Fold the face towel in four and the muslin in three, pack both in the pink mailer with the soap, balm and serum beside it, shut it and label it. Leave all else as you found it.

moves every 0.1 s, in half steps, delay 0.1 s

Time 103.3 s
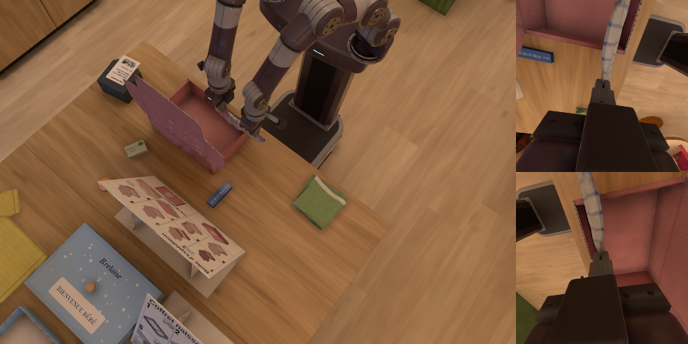C569 R478805427500600500437500422002e497692465 L506805404500600500563500578002e544694428

R499498504
hold
hold
hold
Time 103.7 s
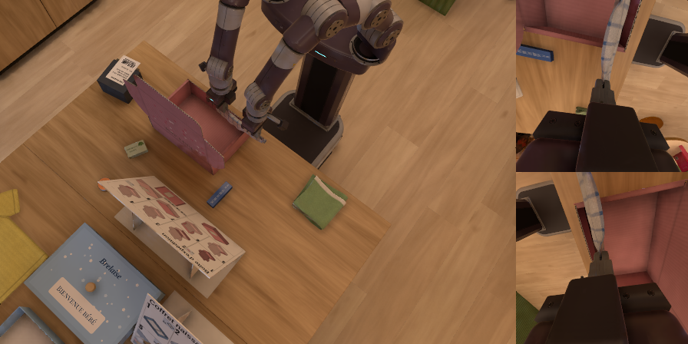C569 R479805427500600500437500422002e497692465 L506805404500600500563500578002e544694428

hold
R494498511 L491498509
R479500523 L477498522
R463502536 L463500536
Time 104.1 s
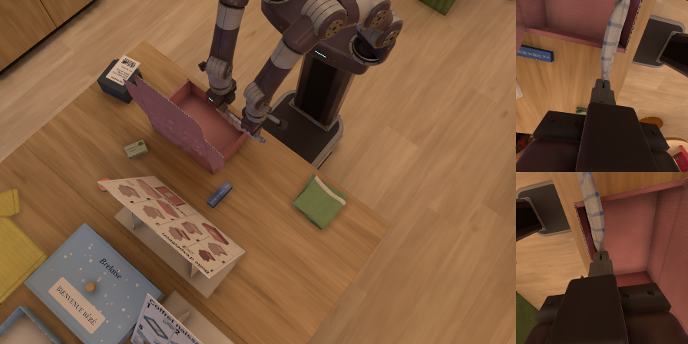C569 R479805427500600500437500422002e496692465 L506805404500600500563500578002e544694428

R454502544 L454502546
R452502546 L453502548
R455502548 L453500548
R453502548 L455500548
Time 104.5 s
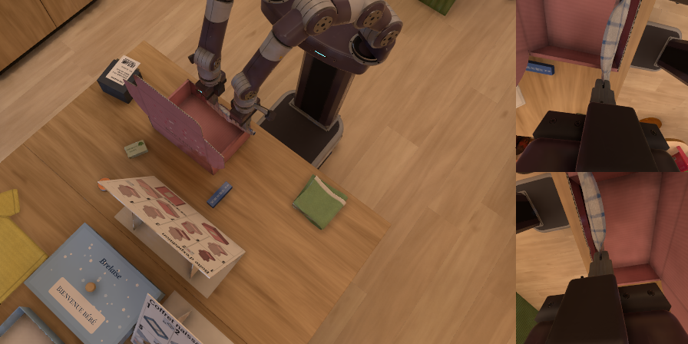C569 R469806436500600500437500422002e490691469 L496806412500600500563500578002e539697433

R451500550 L453500548
R451500550 L453502550
R455500548 L455502549
R463500538 L464500540
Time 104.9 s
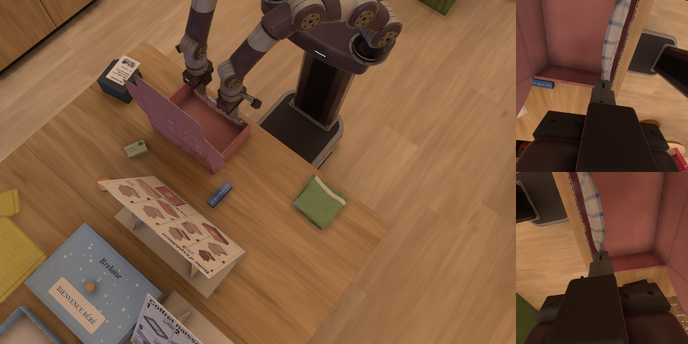C569 R458806446500600500437500422002e484691475 L486806423500600500563500578002e533700439

R476498526 L476498526
R488498512 L490498514
hold
hold
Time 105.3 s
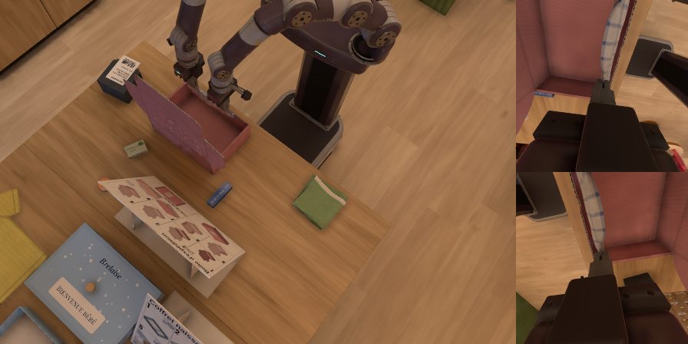C569 R452807452500600500437500422002e480691479 L480806429500600500563500578002e530703443

hold
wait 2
R504498499 L502498500
L504498497
hold
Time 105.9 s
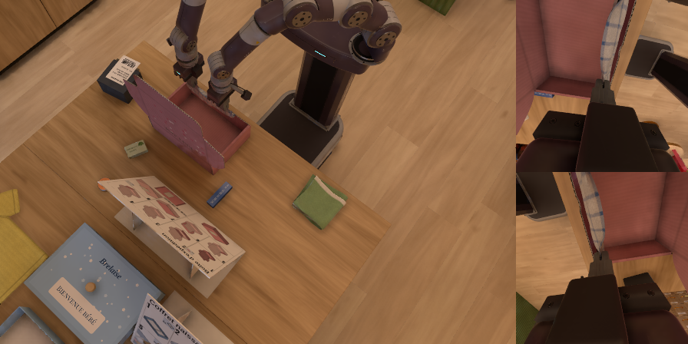C569 R452807452500600500437500422002e480691479 L480806429500600500563500578002e530703443

hold
hold
hold
R502504500 L502506500
R502512498 L504516499
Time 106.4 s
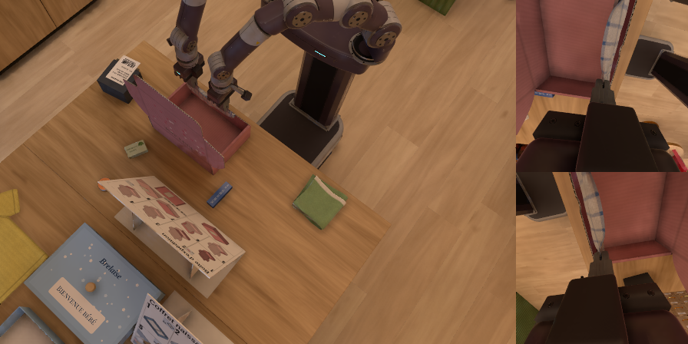C569 R452807452500600500437500422002e480691479 L480806429500600500563500578002e530703443

R502522498 L504526499
R502532500 L504532497
R502538500 L502538498
R502542500 L504544499
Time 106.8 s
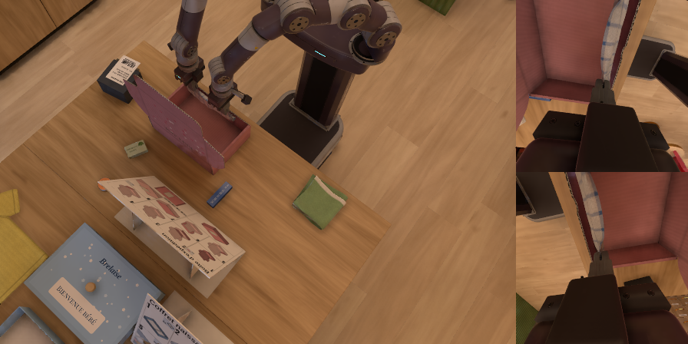C569 R452813452500600500437500422002e478695477 L480813428500600500563500578002e529706442

R502544498 L504546499
R502544500 L502546500
R502544500 L502544500
R502544500 L502544500
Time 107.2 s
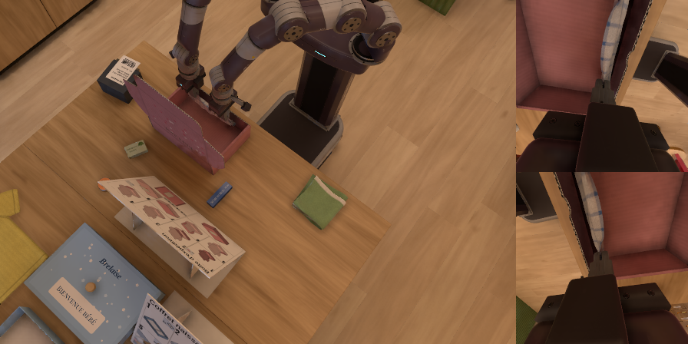C569 R452823451500600500437500422002e475702474 L480823428500600500563500578002e526714441

R497540492 L497542492
R492538487 L492540485
R485534482 L486538478
R482530476 L482534474
